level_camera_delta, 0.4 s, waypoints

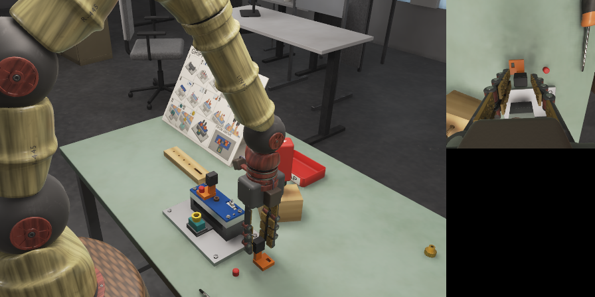R 77 670 720, -1 100 -1, -81 -1 -58, 42. Camera 735, 0 51 86, 100 0 0

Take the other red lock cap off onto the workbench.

R498455502500484500482
